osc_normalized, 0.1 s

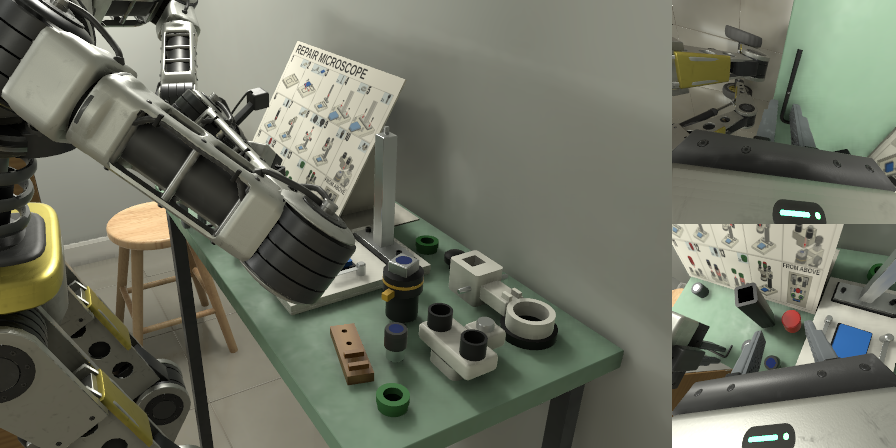R 330 -3 113, 57 43 -70, 60 -80 0, 56. L 236 149 12, 0 0 -100, 100 9 0, 18. Base. Camera 78 -847 484, 36 82 -44, 92 -40 -1

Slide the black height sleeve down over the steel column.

[0.000, 0.000, 0.000, 0.000, 0.000, 0.000, -0.01, -0.001, 0.000, 0.025, 0.000, 0.000, 0.000, 0.68, 0.000, 0.000, 0.000]
